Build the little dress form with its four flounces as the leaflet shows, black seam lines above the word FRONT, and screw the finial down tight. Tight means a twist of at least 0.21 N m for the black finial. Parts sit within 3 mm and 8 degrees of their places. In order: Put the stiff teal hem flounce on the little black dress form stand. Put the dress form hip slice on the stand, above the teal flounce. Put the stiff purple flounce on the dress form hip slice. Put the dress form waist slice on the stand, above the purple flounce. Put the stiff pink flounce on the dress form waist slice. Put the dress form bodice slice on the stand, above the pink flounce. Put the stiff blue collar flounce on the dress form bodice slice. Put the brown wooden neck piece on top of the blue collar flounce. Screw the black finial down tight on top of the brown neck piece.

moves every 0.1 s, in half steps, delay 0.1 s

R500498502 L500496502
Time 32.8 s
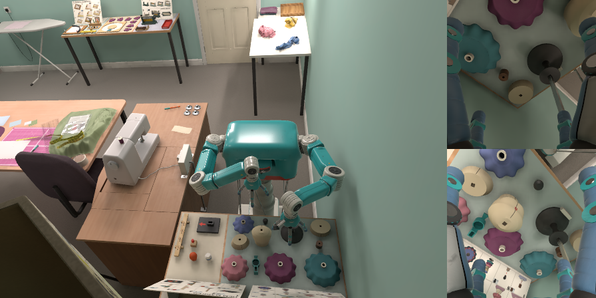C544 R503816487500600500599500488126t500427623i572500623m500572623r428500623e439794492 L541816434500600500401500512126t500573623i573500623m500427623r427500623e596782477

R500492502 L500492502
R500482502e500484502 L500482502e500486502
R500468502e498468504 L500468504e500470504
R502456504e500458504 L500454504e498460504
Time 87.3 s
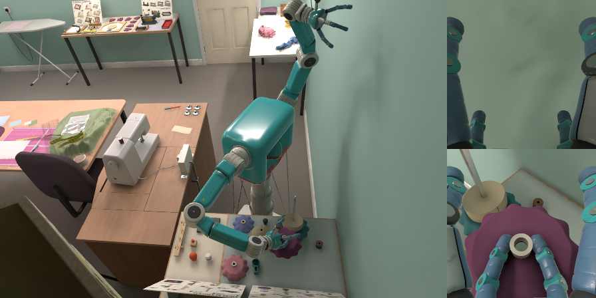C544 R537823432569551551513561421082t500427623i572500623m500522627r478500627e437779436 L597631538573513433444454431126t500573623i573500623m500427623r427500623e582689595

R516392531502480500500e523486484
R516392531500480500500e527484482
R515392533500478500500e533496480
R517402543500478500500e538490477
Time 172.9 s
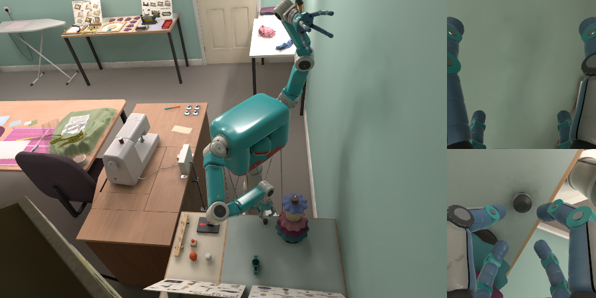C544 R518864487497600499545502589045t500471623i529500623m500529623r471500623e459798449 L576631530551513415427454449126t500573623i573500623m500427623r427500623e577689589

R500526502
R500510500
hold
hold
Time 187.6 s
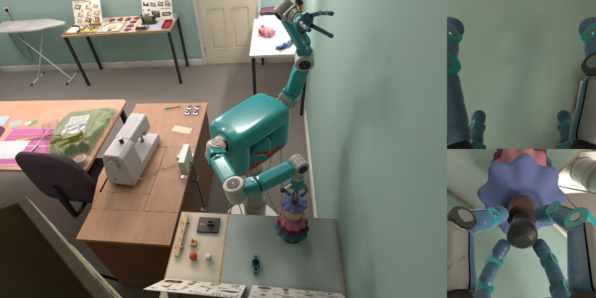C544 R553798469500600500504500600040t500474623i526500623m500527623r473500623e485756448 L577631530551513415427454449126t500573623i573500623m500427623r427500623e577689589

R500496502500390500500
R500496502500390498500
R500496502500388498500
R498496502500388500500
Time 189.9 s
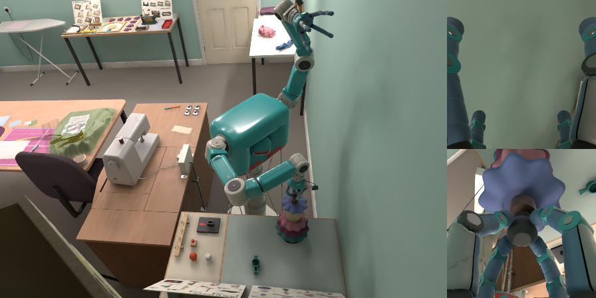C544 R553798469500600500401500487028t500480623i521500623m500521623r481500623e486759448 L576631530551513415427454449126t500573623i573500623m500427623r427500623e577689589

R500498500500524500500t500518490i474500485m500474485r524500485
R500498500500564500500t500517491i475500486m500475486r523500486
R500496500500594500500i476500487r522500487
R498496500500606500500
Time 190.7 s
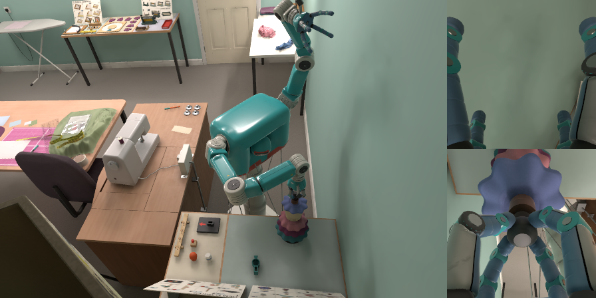C544 R553798469500600501443499582023t500482622i519500622m500519623r482500622e485757448 L577631530551513415427454449126t500573623i573500623m500427623r427500623e577689589

R498496500500606500500
R498496500500606500500e494488500
R496498500500606500500
R496498500500608500500
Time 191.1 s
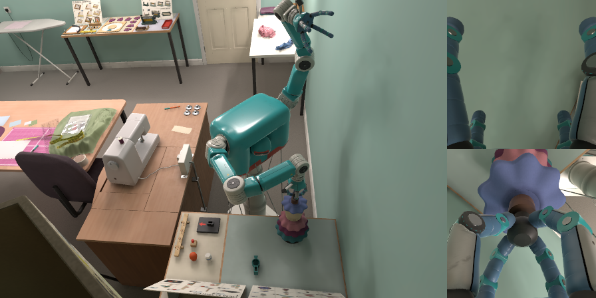C544 R553798469500600500518500598023t500482622i519500622m500519623r482500622e485756448 L577631530551513415427454449126t500573623i573500623m500427623r427500623e577689589

R496498500500608500500t500518490i474500484m500472483r525500485
R496498500500606500500t500520488i471500481m499470480r528500482e498484502
R496498500500606500500t500522486i468500478m499467477r530500479
R498498502500606500500
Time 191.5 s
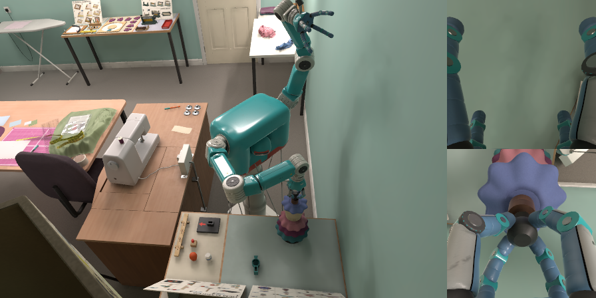C544 R553798469500600500577500564023t500482622i519500622m500519623r482500622e484754448 L577631530551513415427454449126t500573623i573500623m500427623r427500623e577689589

R498496502500606500500i468500479
R496496502500606500500t500520489i471500482m499470481r527500483
R496496502500608500500t500515492i477501487m499476486r522501488
R498498502500608500500t500518490i474501484m499472483r525501485e496486502
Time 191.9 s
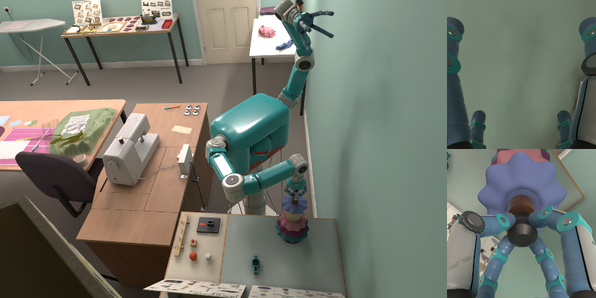C544 R553798469500600500598500482023t500483622i519500622m500519622r482500622e484752449 L577631530551513415427454449126t500573623i573500623m500427623r427500623e577689589

R498498502500606500500t500520488i471501481m499470480r528501482
R498496502500606500500t500522486i468501478m499467477r530501479
R498498502500606500500i468501479m499467478
R498498502500608500500i468501479m499467478r530501480e498482504
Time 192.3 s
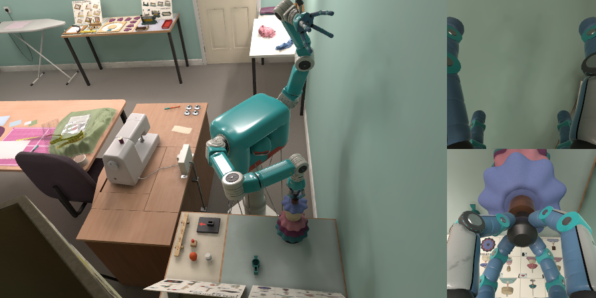C544 R553798469500600500564500423023t500483622i519500622m500519622r482500622e483749449 L577631530551513415427454449126t500573623i573500623m500427623r427500623e577689589

R498496502500608500500t500522487i468501479m499467478r530501480
R498496502500606500500
R498496502500606500500
R498496502500606500500
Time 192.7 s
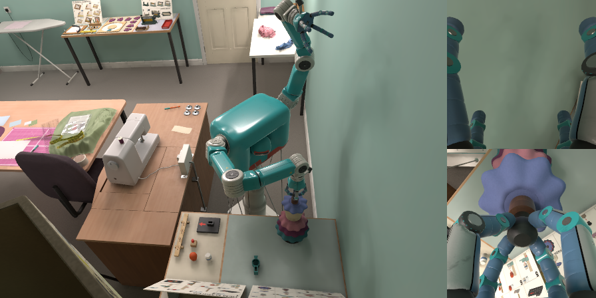C544 R553799469500600500481500402023t500483622i519500622m500519622r482500622e483746450 L577631530551513415427454449126t500573623i573500623m500427623r427500623e577689589

R500498502500606500500e502482506
R500498502500606500500
R498496502500584500500m499467477r530501480
R498496502500542500500
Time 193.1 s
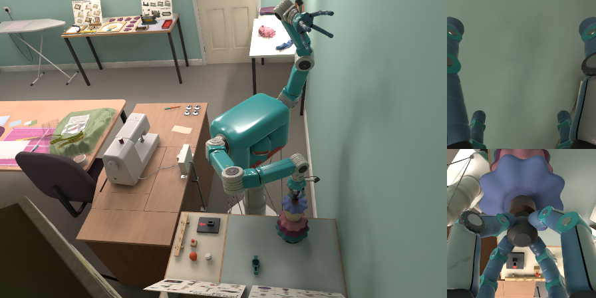C544 R553799469500600500418500443023t500483622i519500622m500519622r482500622e483742451 L576631530551513415427454449126t500573623i573500623m500427623r427500623e577689589

Ri468501478m499467477r530501480
Ri468501478m499467477r530501480
Ri468501478m499467477r530501480
Rt500512494i482501491m499482491r516501492
Rt500500499i499500500m500499500r501500500
Rt500499500i501500500m500501500r499500500
Rt500498500i502500500m500502500r498500500
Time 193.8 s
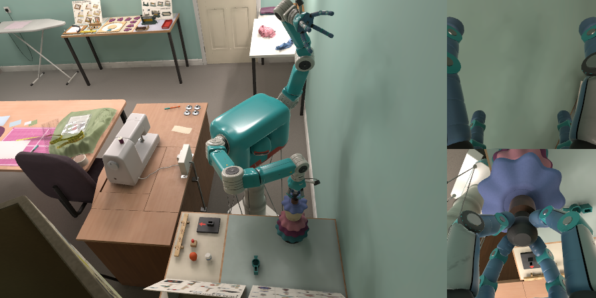C544 R553798469500600500413499451026t500480622i521500623m500520623r481500623e483742451 L577631530551513415427454449126t500573623i573500623m500427623r427500623e577689589

Rt500497500i503500500m500503500r497500500
Rt500495500i505500500m500505500r494500500
Rt500495500i505500500m500505500
hold
Rt500498500r497500500
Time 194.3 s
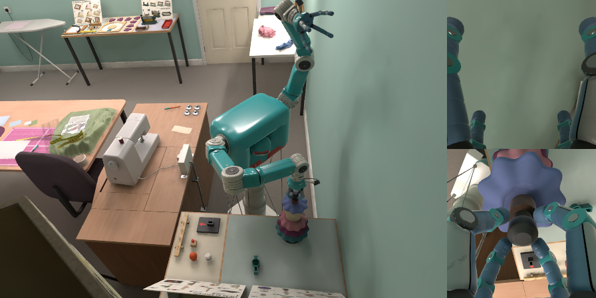C544 R553799469500600500413499451037t500475623i526500623m500525623r476500622e483742451 L577631530551513415427454449126t500573623i573500623m500427623r427500623e577689589

hold
R500498500500476500500
R498498500500436500500
R498496502500406500500
R498496502500394500500
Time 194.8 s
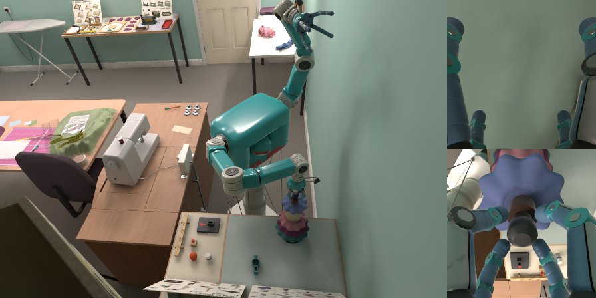C544 R553799469500600500425499434039t500474623i527500623m500526623r473500622e483743451 L577631530551513415427454449126t500573623i573500623m500427623r427500623e577689589

R498498502500394500500e498512496
R498498500500394500500
R498496500500394500500
R498496500500392500500
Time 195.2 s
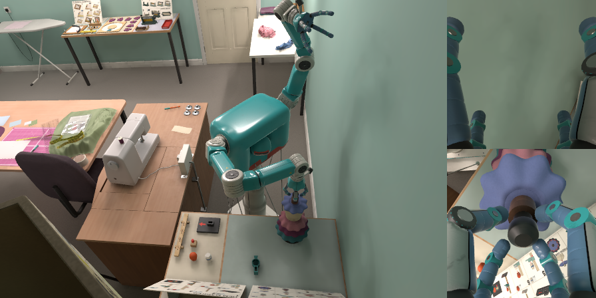C544 R553799469500600500493500400039t500474623i527500623m500526623r473500623e483746450 L577631530551513415427454449126t500573623i573500623m500427623r427500623e577689589

R500496500500394500500e502510498
R500496500500394500500
R500496502500394500500
R498498500500392500500
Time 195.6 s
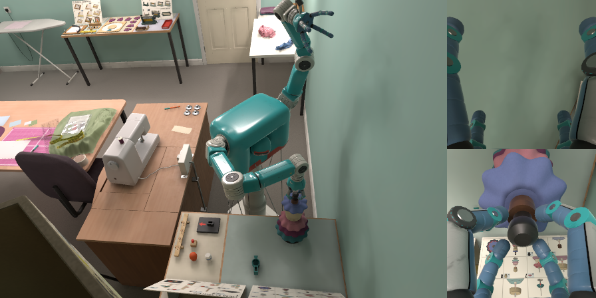C544 R553799469500600500566500425039t500474623i527500623m500526623r473500623e483749449 L577631530551513415427454449126t500573623i573500623m500427623r427500623e577689589

R498496500500392500500
R500496500500394500500e504506500
R500496500500394500500
R500496500500394500500
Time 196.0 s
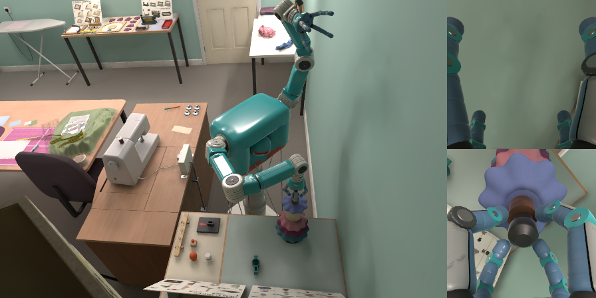C544 R553799469500600500600500494039t500474623i527500623m500526623r473500623e484752448 L577631530551513415427454449126t500573623i573500623m500427623r427500623e577689589

R500496500500394500500
R500496502500394500500
R500498502500394500500e502504500
R500498502498392500500
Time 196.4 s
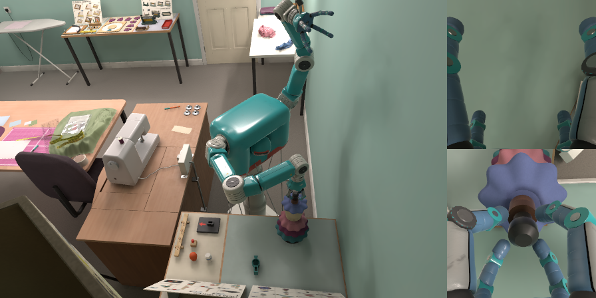C544 R553798469500600501575499566039t500474623i527500623m500526623r473500623e484755448 L577631530551513415427454449126t500573623i573500623m500427623r427500623e577689589

R500496500498392500500
R500496502500394500500
R500496502500394500500
R500498502500394500500
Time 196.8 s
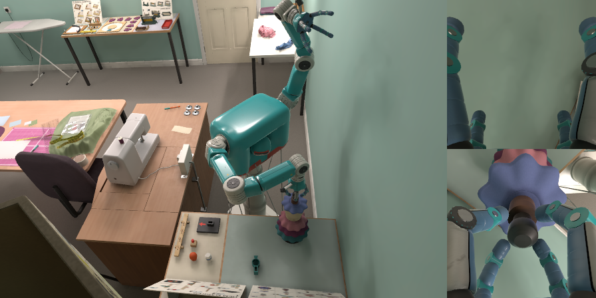C544 R553799469500600500505500600039t500474623i527500623m500526623r473500623e485756448 L576631530551513415427454449126t500573623i573500623m500427623r427500623e577689589

R500496502500394500500e502504500
R500496502500394500500
R500496504500394500500
R500498504500392500500
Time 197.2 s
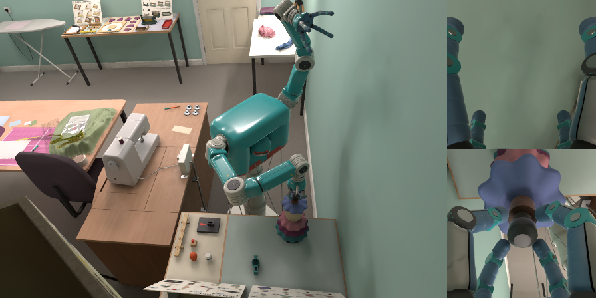C544 R554799469500600500433500574039t500474623i527500623m500526623r473500623e485758448 L577631530551513415427454449126t500573623i573500623m500427623r427500623e577688589

R498498502500392500500
R498496502500394500500e500502500
R498496502500418500500
R498496502500458498500
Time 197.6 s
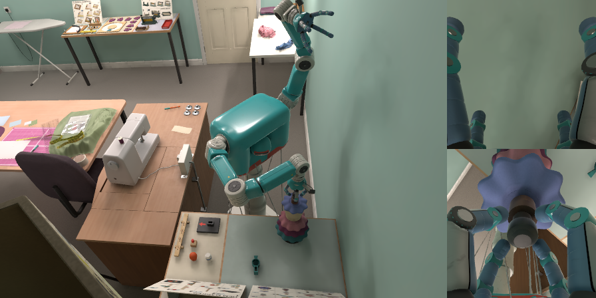C544 R554799469499600500400499505039t500474623i527500623m500526623r473500623e486760448 L577631530551513415427454449126t500573623i573500623m500427623r427500623e577689589

hold
R500496500500500500500
R500496500
hold
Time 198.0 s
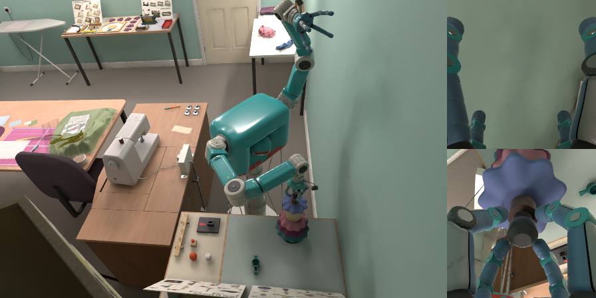C544 R553799469500600500401500486039t500474623i527500623m500526623r473500623e486760448 L576631530551513415427454449126t500573623i573500623m500427623r427500623e577689589

Rt500504500i495500500m500495500r504500500
hold
Rm500495500
Rt500504500i495500500m500495500r504500500
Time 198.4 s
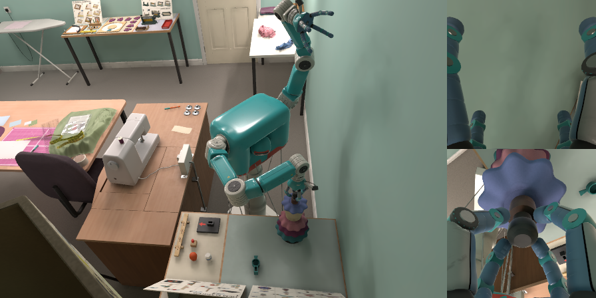C544 R553799469500600500401500486033t500477623i524500623m500523623r476500623e486760448 L576631530551513415427454449126t500573623i573500623m500427623r427500623e577689589

Ri495500500m500495500
Rt500504501i495500500m500499500r504500501
Rt500504501i500500499r504500501
Rt500499500i501500499r504500500
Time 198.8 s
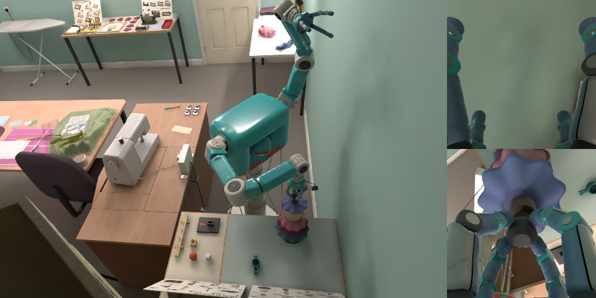C544 R553799469500600500401500487027t500480623i520500624m500521624r479500623e486760448 L576631530551513415427454449126t500573623i573500623m500427623r427500623e577689589

Rt500505498i492500497m500492497r506500497
R498498500t500514493i478500490m500479490r518500490
R500498498500524500500t500519490i472500485m500473485r524500486
R500496500500566500500i474500486
R498496500500594500500
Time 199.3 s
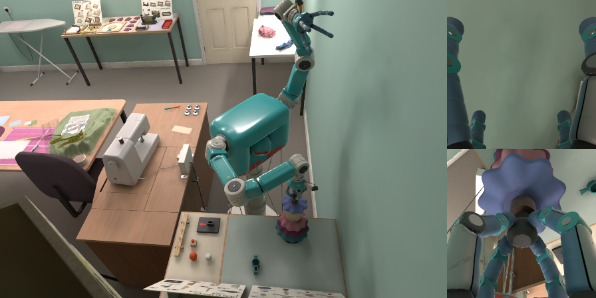C544 R554799469500600500400500493024t500482623i519500623m500519623r482500623e486760448 L577631530551513415427454449126t500573623i573500623m500427623r427500623e577689589

R498496500500604500500t500517491
R500496500500606500500e496488500
R500496500500608500500
R500496500500608500500
